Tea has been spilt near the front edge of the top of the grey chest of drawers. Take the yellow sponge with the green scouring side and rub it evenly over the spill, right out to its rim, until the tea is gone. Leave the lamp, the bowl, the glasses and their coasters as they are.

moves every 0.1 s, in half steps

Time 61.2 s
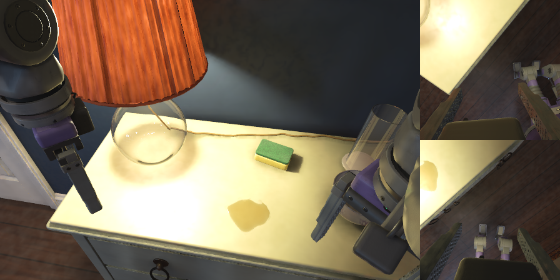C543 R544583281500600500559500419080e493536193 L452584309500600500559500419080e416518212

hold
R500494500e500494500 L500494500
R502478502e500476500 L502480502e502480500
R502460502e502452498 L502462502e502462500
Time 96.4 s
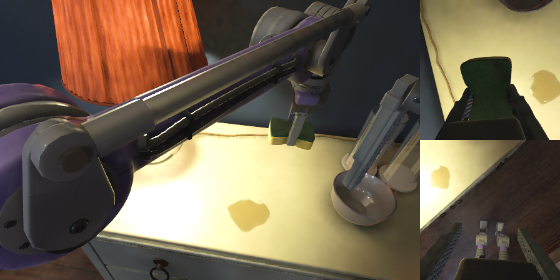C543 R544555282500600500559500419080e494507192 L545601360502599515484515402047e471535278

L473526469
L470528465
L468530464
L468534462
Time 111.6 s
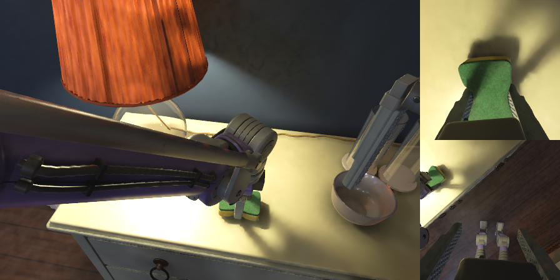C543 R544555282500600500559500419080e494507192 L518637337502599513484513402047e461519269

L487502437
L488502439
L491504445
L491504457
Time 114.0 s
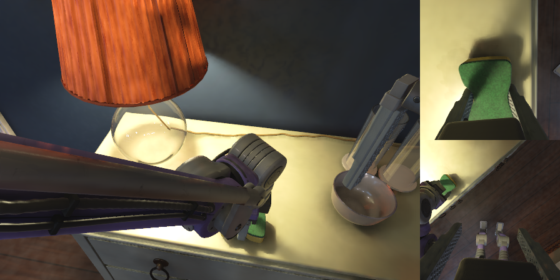C543 R544555282500600500559500419080e494507192 L519637323502599513484513402047e460515263

L496502472
L503502495
L509502516
L515502534
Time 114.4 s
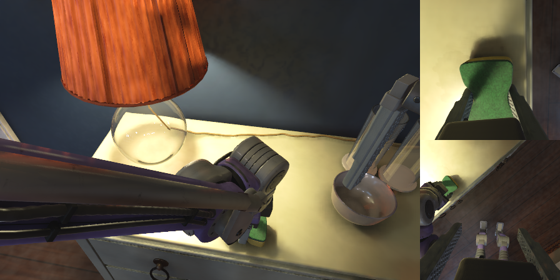C543 R544555282500600500559500419080e494507192 L520637323502599513484513402047e460515262

L517502545
L515502554
L514500558
L514500558
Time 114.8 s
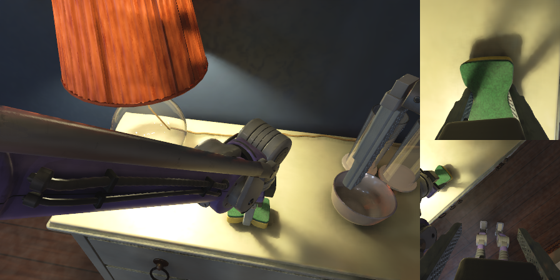C543 R544555282500600500559500419080e494507192 L523637333502599512484513402047e463519267

L515500552
L512500540
L510500527
L507502503
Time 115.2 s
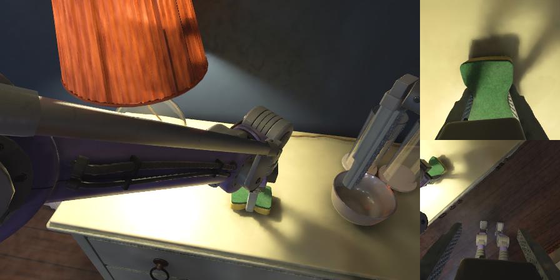C543 R544555282500600500559500419080e494507192 L525637342502599512484513402047e464523272

L504502481
L500500461
L496498450
L495498444
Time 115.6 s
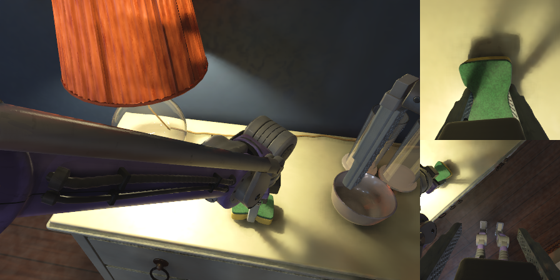C543 R544555282500600500559500419080e494507192 L525637333502599513484513402047e464521268

L496498440
L496500442
L496502450
L498502460
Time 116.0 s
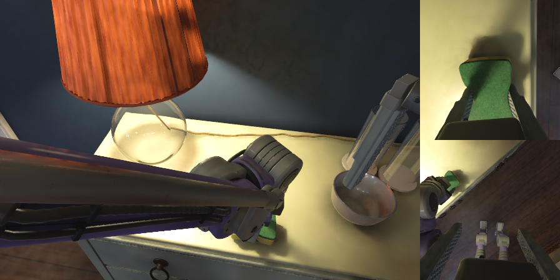C543 R544555282500600500559500419080e494507192 L525637322502599513484513402047e463516263

L500500471
L505500495
L508502517
L512502536
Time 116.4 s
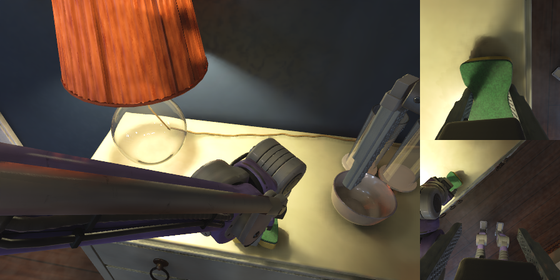C543 R544555282500600500559500419080e494507192 L525637321502599513484513402047e463516262

L514500546
L515502554
L518500556
L516500556
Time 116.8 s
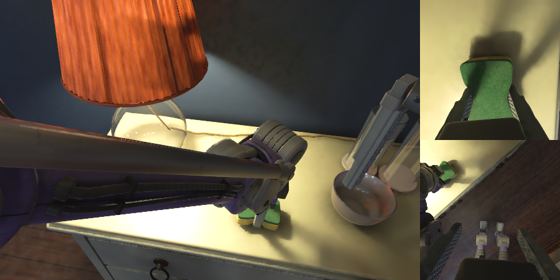C543 R544555282500600500559500419080e494507192 L529636333502599512484513402047e465521267

L515502552
L511502543
L510500527
L503500504
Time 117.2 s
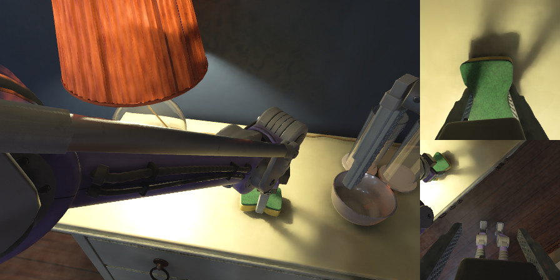C543 R544555282500600500559500419080e494507192 L531637341502599512484513402047e467525271

L496502480
L492502463
L490500451
L489500445
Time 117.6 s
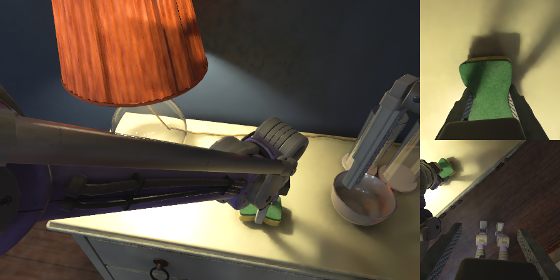C543 R544555282500600500559500419080e494507192 L529637333502599513484513402047e466522268

L486502442
L486502444
L486502450
L490502459
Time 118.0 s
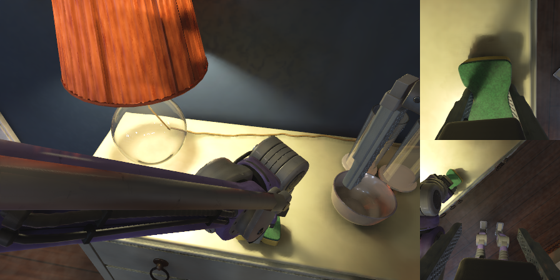C543 R544555282500600500559500419080e494507192 L527637321502599513484513402047e464517263

L492500473
L495500497
L496500519
L496500542
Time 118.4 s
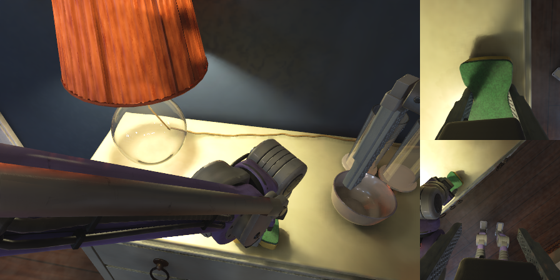C543 R544555282500600500559500419080e494507192 L526637322502599513484513402047e463516262

L497500556
L501502563
L503500565
L503502563
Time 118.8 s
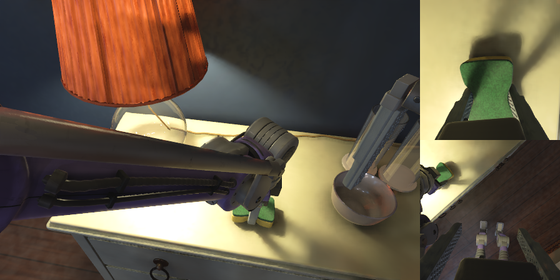C543 R544555282500600500559500419080e494507192 L526637335502599512484513402047e464520268

L502502559
L499502547
L499502535
L498502519
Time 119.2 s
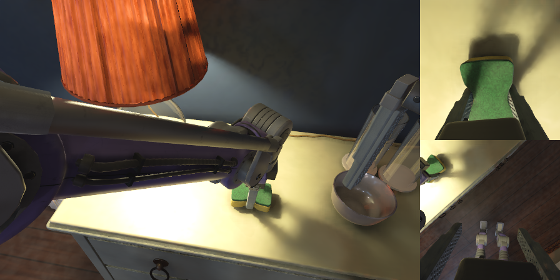C543 R544555282500600500559500419080e494507192 L526637344502599512484513402047e465524272

hold
hold
L500500500
L500500502
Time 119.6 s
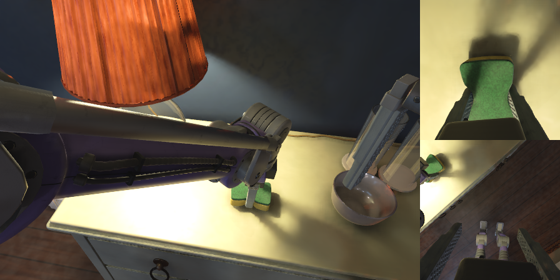C543 R544555282500600500559500419080e494507192 L525637344502599513484513402047e465525273

L503492505
L506484509
L509480513
L509478516500502500500
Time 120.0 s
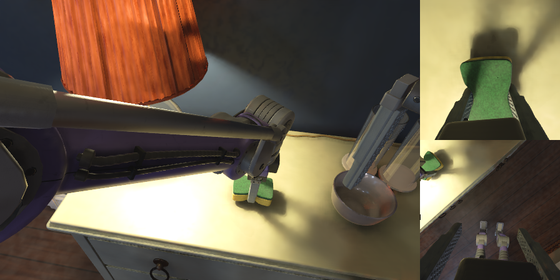C543 R544555282500600500559500419080e494507192 L527634347502599513484513402047e465525273

L513476522500506500500
L516476527500510500500
L519480533500512500500
L520486539500514500500
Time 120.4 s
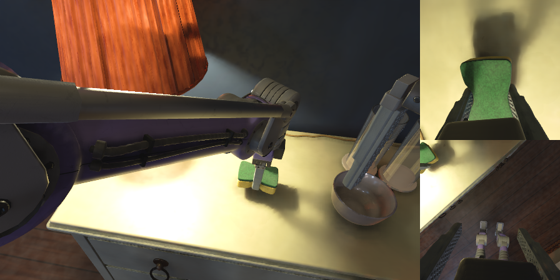C543 R544555282500600500559500419080e494507192 L530629353503599512477512404047e465527275

L523492542502514500500
L524496546502514500500
L524502546500514500500
L523504542500514500500
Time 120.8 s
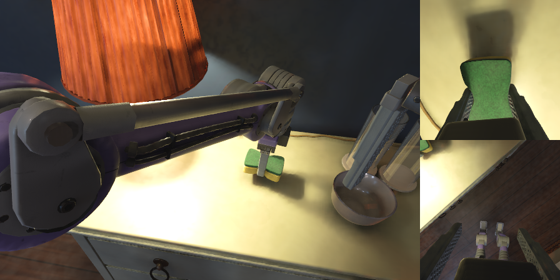C543 R544555282500600500559500419080e494507192 L535628363503599512466512407047e468534280

L522508538502512500500
L522510536502512498500
L521510532500510498500
L518510529500508500500
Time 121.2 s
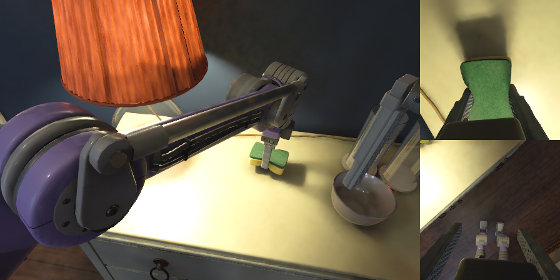C543 R544555282500600500559500419080e494507192 L540630370505599511459512410047e471544285

L513510524502508500500
L510508518502506500500
L506504511
hold
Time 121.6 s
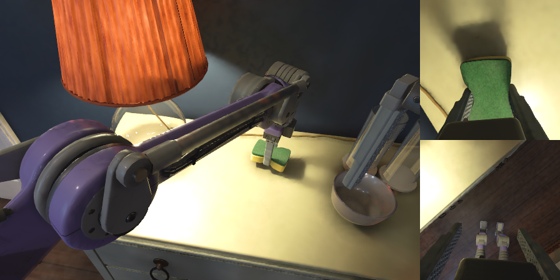C543 R544555282500600500559500419080e494507192 L542632373505599512456513411047e472551288

hold
hold
hold
hold
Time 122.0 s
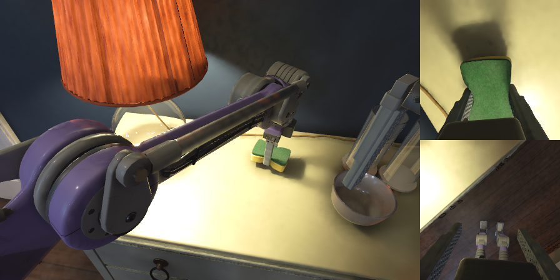C543 R544555282500600500559500419080e494507192 L542632373505599512456513411047e472551288

L498500498
hold
hold
hold
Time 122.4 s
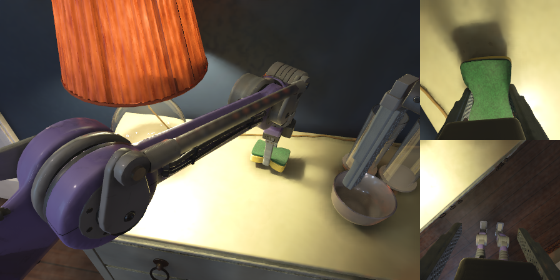C543 R544555282500600500559500419080e494507192 L541632373505599512456513411047e472550288

L492498489500498500500
L483496477500494500500
L475494466500488500500
L469494459498486500500
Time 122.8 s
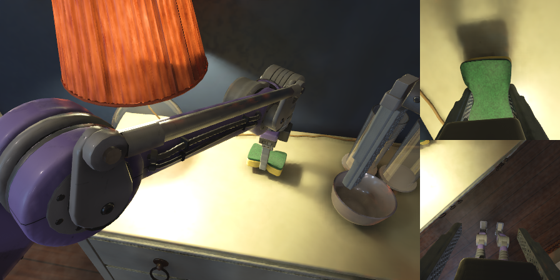C543 R544555282500600500559500419080e494507192 L537631368505599513461514409047e470543285

L462496453498484500500
L457500450500484500500
L457506448500484500500
L457512450498484500500
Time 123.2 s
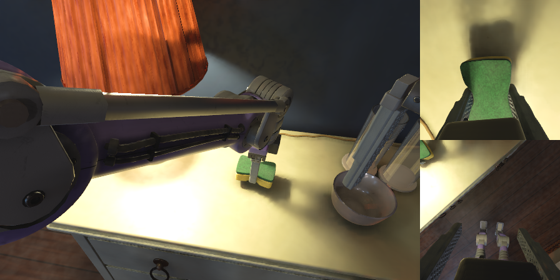C543 R544555282500600500559500419080e494507192 L529631358504599513471514405047e466530278

L458516454498484500500
L463518459498484502500
L469516468498488502500
L476514474500492500500
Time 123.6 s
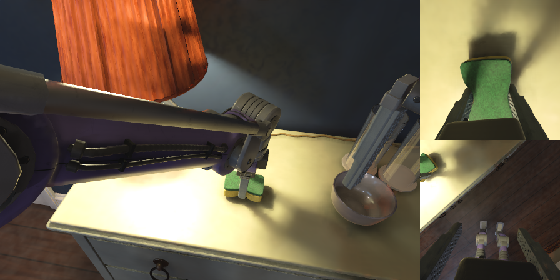C543 R544555282500600500559500419080e494507192 L521635349502599513482513402047e463524274

L485512479
L494510481
L498506480
L498506478
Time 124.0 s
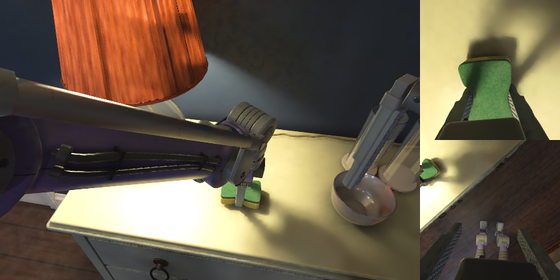C543 R544555282500600500559500419080e494507192 L519637345502599513483513402047e462522273

L494504469498498500500
L490502461
L490502451
L491502447
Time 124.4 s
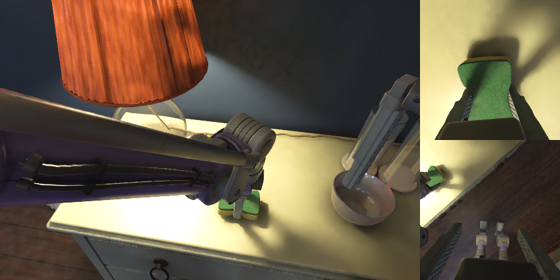C543 R544555282500600500559500419080e494507192 L517637336502599513484513402047e461519269

L492500442
L493500444
L491502449
L489502455
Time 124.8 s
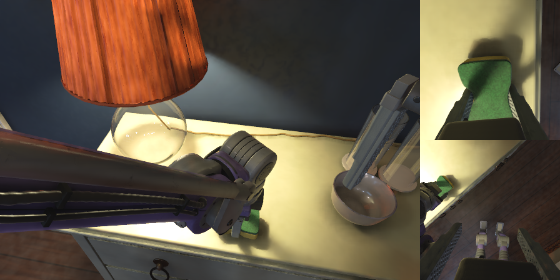C543 R544555282500600500559500419080e494507192 L516637326502599513484513402047e459515263

L491502465
L495502476
L502502498
L506502519
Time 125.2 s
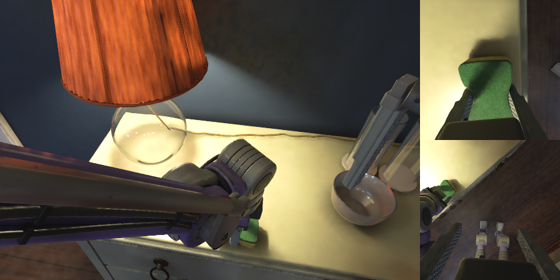C543 R544555282500600500559500419080e494507192 L515637321502599513484513402047e458513261

L510502541
L513500554
L515500562
L516502566
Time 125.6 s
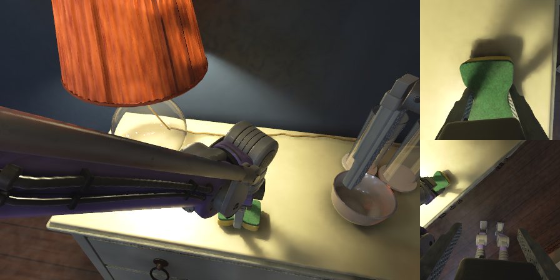C543 R544555282500600500559500419080e494507192 L518637333502599512484512402047e460517266

L515502562
L514502556
L512502547
L510502531
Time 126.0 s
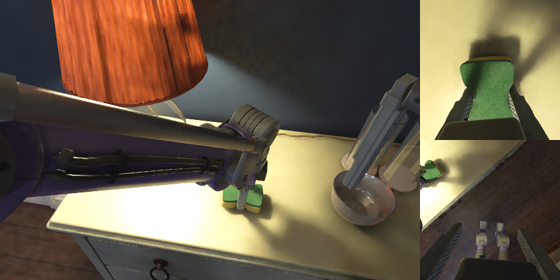C543 R544555282500600500559500419080e494507192 L520637343502599512484512402047e462522272

L505500505
L500500480
L498502460
L497504445
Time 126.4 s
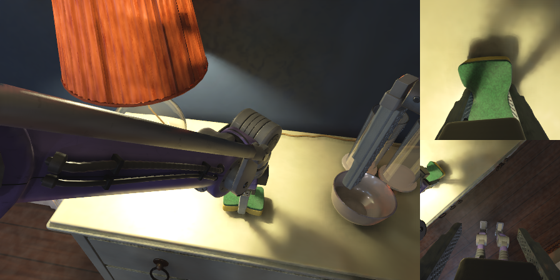C543 R544555282500600500559500419080e494507192 L521637339502599513484513402047e462521271

L497502437
L497502435
L495502438
L494502442
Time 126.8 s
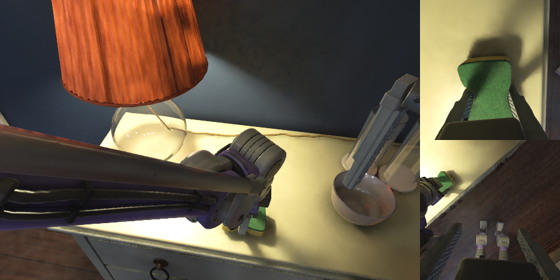C543 R544555282500600500559500419080e494507192 L520637328502599513484513402047e461516265

L496502452
L499502465
L506502489
L511502514
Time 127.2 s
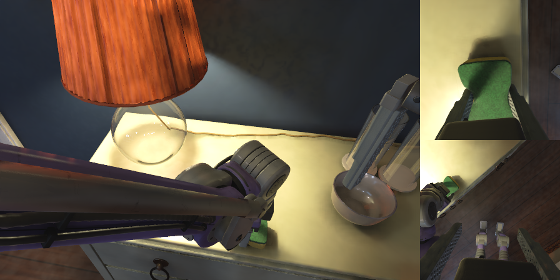C543 R544555282500600500559500419080e494507192 L520637321502599513484513402047e460514261

L514502538
L517500552
L518500560
L519500563
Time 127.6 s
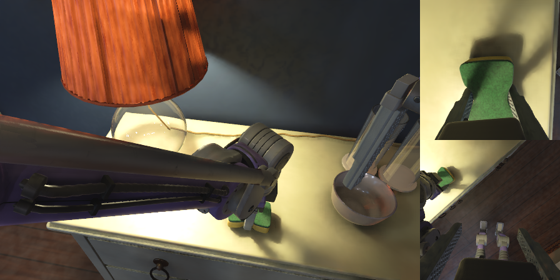C543 R544555282500600500559500419080e494507192 L524637332502599512484512402047e463519266

L517498564
L518498558
L516500546
L512502530
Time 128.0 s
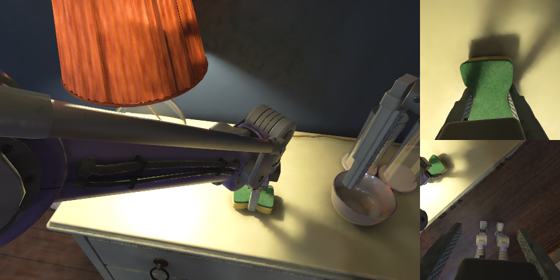C543 R544555282500600500559500419080e494507192 L527637343502599512484512402047e465524272

L507502507
L501502485
L499500467
L499502455
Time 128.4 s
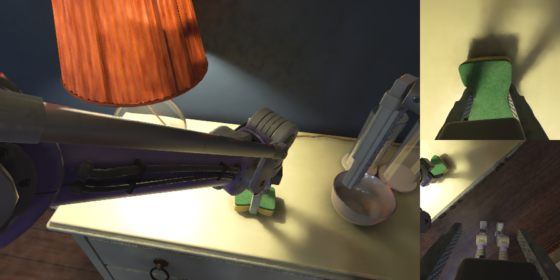C543 R544555282500600500559500419080e494507192 L527637339502599513484513402047e465524271

L495502448
L493502446
L495500444
L495500446
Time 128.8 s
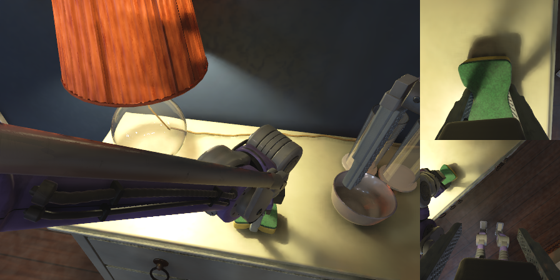C543 R544555282500600500559500419080e494507192 L526637329502599513484513402047e464519266

L498500449
L499500455
L499500465
L499502478
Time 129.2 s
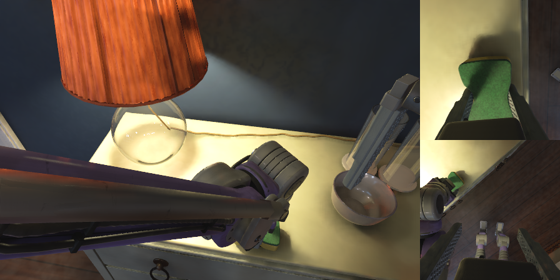C543 R544555282500600500559500419080e494507192 L526637319502599513484513402047e463516261

L501502496
L505502513
L508502529
L510502541
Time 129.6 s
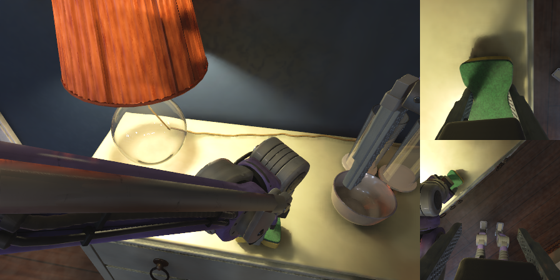C543 R544555282500600500559500419080e494507192 L527637323502599512484512402047e464517262

L510502549
L510502551
L513504552
L513504552
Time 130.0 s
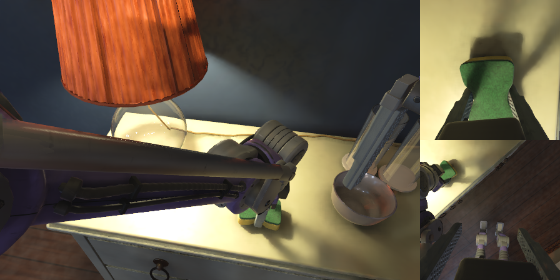C543 R544555282500600500559500419080e494507192 L530637333502599512484512402047e466522268

L510502551
L510502547
L509500535
L509500525
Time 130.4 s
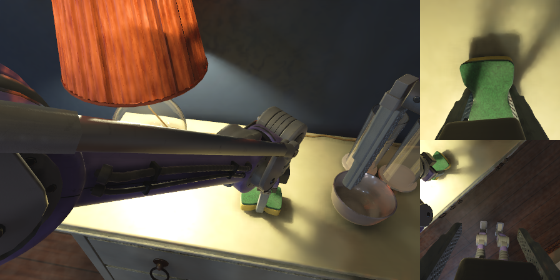C543 R544555282500600500559500419080e494507192 L532637342502599512484512402047e467526272

L505500513
hold
hold
hold
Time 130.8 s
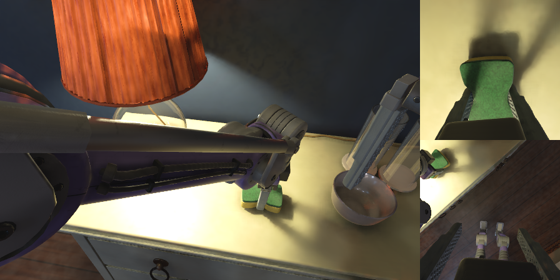C543 R544555282500600500559500419080e494507192 L532637343502599512484512402047e468527273

L498502488
L495502475
L492502459
L491500447
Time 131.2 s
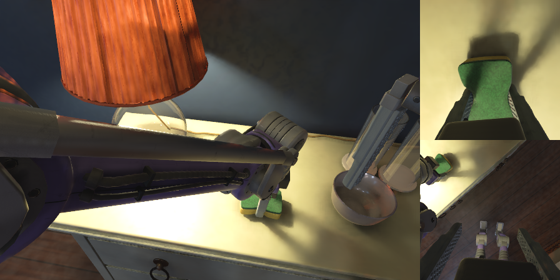C543 R544555282500600500559500419080e494507192 L531637337502599513484513402047e467524270

L489502439
L489502437
L489502437
L488500441
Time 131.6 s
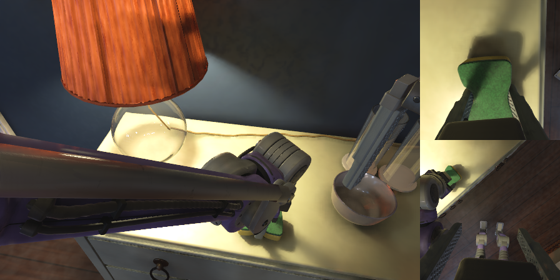C543 R544555282500600500559500419080e494507192 L528637324502599513484513402047e465519264

L490500453
L494502471
L497502496
L500502520
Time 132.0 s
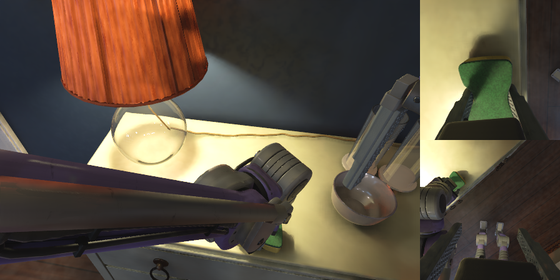C543 R544555282500600500559500419080e494507192 L527637319502599513484513402047e464516261

L503502542
L503502556
L503500563
L505500564
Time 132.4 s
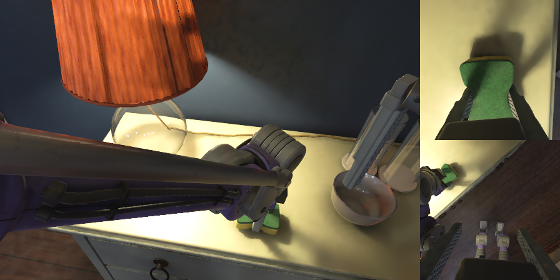C543 R544555282500600500559500419080e494507192 L528637331502599512484512402047e465520266

L507498564
L506500560
L503500546
L502502530
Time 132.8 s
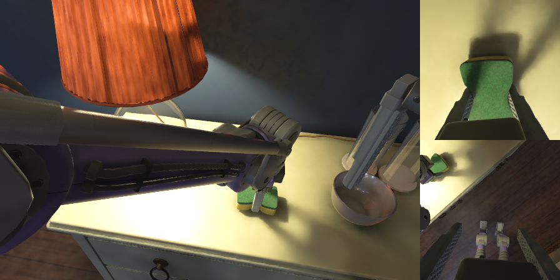C543 R544555282500600500559500419080e494507192 L529637342502599512484512402047e466525272

L497502507
L492502481
L488502460
L485502448
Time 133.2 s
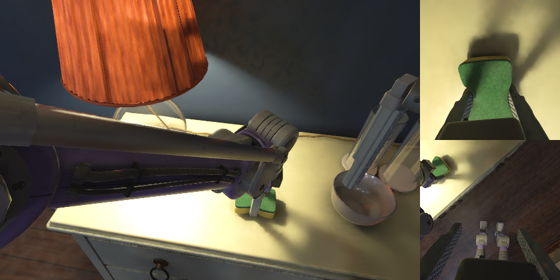C543 R544555282500600500559500419080e494507192 L527637338502599513484513402047e465523270

L484500440
L485502436
L485502438
L486502444
